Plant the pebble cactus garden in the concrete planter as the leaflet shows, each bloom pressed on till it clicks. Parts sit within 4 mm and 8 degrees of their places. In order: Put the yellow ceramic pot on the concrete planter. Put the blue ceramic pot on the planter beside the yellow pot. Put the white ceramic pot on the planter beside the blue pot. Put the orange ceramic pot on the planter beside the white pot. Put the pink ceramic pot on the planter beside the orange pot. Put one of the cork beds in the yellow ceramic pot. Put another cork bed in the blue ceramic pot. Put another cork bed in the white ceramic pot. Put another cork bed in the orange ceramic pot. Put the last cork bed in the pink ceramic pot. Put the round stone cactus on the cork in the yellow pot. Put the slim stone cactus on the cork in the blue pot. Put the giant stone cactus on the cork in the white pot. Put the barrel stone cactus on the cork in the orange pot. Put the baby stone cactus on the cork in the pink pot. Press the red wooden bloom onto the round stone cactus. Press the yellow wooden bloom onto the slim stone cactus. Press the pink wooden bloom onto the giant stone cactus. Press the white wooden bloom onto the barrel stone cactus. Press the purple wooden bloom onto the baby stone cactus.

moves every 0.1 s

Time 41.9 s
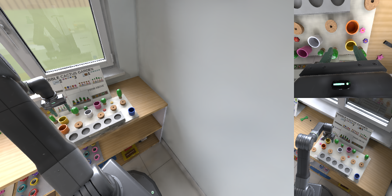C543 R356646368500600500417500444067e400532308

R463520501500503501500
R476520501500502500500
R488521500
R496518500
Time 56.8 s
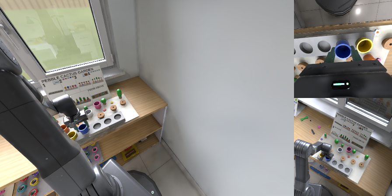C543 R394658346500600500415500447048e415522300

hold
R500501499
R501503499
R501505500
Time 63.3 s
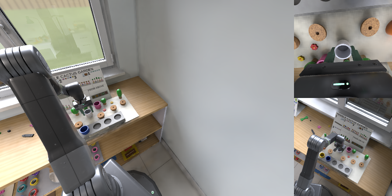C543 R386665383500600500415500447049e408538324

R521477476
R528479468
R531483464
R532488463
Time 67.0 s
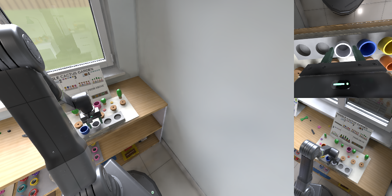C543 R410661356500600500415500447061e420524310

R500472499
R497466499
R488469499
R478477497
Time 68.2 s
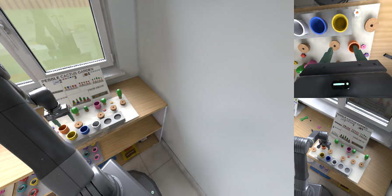C543 R366652352501600500415501447067e406525300

R463516495
R473516496
R485513498
R494509499
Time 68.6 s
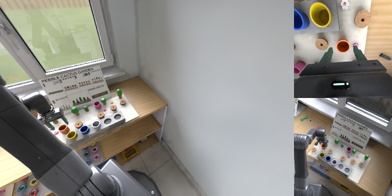C543 R356658350500600500415500447067e396531302

R499504500
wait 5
R501500500
hold
hold
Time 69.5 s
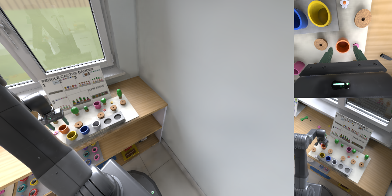C543 R356659351500600500415500447067e395532302

R501505500
R501512500
R501516499
R501516499
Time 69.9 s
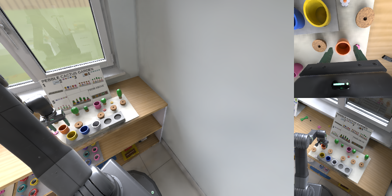C543 R356664351500600500415500447067e393534304

R500512499
R501507499
hold
R501500500
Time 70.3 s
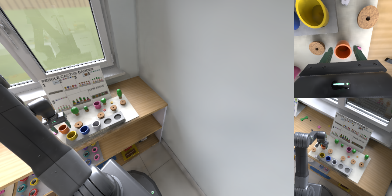C543 R356667351500600500415500447067e391536305

R500499500500500500474
hold
hold
hold
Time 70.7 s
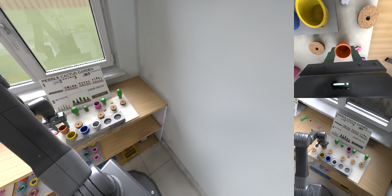C543 R356667351500600500415500447048e391536305

hold
hold
hold
R501499499500500500490
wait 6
R501492500
R504483501
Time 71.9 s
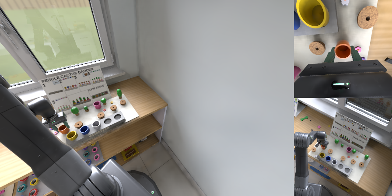C543 R356667351500600500415500447048e392536305

R514475502
R525472504
R535473507
R543476509
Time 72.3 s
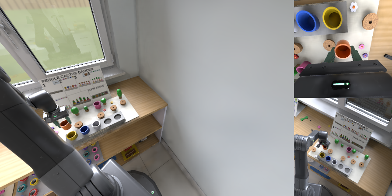C543 R366655353500600500415500447048e402528302

R547480510
R549483510
R550486510
R551488510
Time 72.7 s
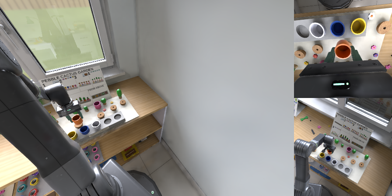C543 R387648357500600500415500447048e416522301

R551490510
R551492510
R550497510
R547502510
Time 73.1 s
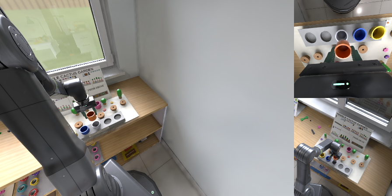C543 R409645362500600500415499447048e427519301

R541508509
R535515507
R525522505
R516525503
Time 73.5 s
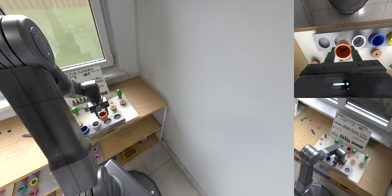C543 R424651365500600500415500447048e431520308

R507521501
R503513500
R501506499
hold
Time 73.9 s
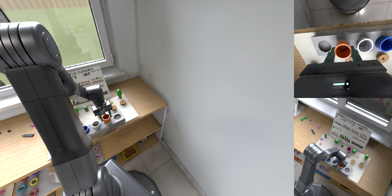C543 R426658366500600500415500447048e430523313

hold
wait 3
R499499499
hold
hold
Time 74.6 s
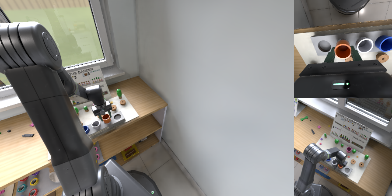C543 R426658366500600500415500447048e429523313

hold
R500500499
R500502498
R500504498
R500505499
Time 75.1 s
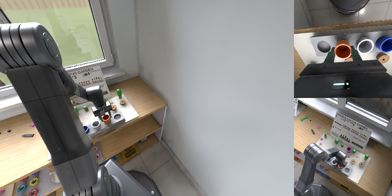C543 R426659366500600500415500447048e429524314

R500505499
R500505499
R500505499
R500505499
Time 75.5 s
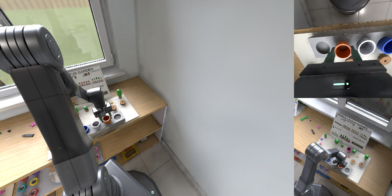C543 R426662366500600500415500447048e428525316

R500505499
R500505499
R500504499
hold
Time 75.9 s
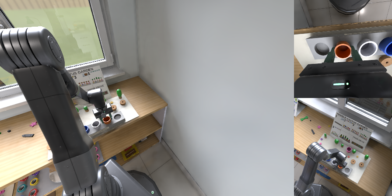C543 R426664366500600500415500447048e427526318

hold
R500500499500500500514
R500500499500500500513
hold
hold
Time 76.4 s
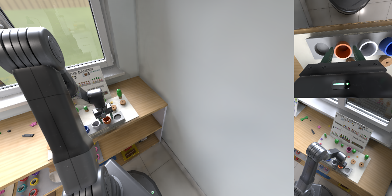C543 R426664366500600500415500447061e427526318

R500497499
R500490499
R500482499
R499476500
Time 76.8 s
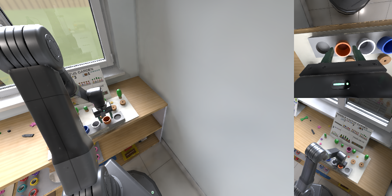C543 R426661366500600500415500447061e429524315

R495474505501502500500
R487479516500507500500
R479485527500510500500
R472492536500513500500
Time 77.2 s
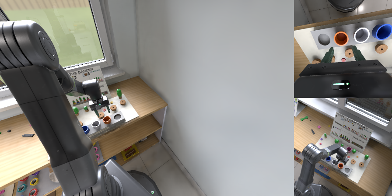C543 R420651373500600500411500455061e428523312

R468497539500514501506
R468501540500514501500
R468503540500515500500
R468506539500515500500
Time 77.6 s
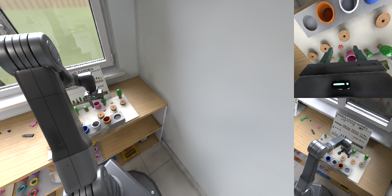C543 R406651391500600500403500476067e421531323

R470508537501514500500
R475511532501512500500
R481513523501509501500
R490512513501506501500
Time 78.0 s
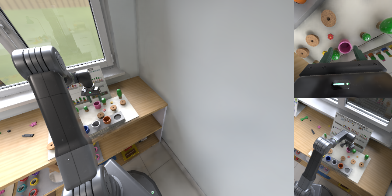C543 R395656405500600500400500494067e414542333

R496509505
R499504501500501500500
R500500499
hold
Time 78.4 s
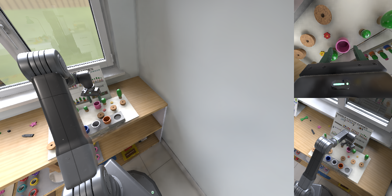C543 R394659407500600500400500497067e413545335

hold
R500505498
R500512498
R500516499
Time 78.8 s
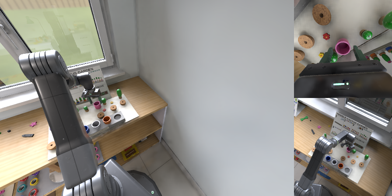C543 R394663406500600500400500497067e412546336

R500516499
R500511499
R500506499
hold
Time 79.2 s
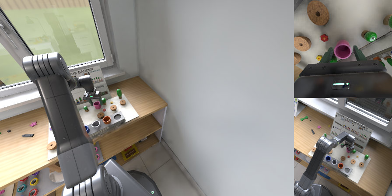C543 R394667406500600500400500497067e411549338

R500500499
R500499499501500500474
hold
hold
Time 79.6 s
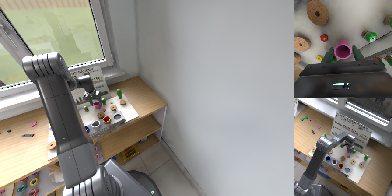C543 R394667406500600500400500497051e411549337

hold
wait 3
R501499499500500500490
hold
hold
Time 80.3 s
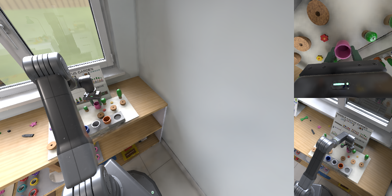C543 R394667406500600500400500497049e411549338

hold
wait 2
R500491499
R500482499
R500471498
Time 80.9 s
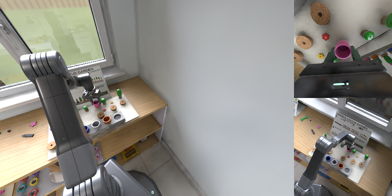C543 R394662406500600500400500497049e412547336

R501465498
R505468496500499500500
R512477492500497500500
R524486483500492500500
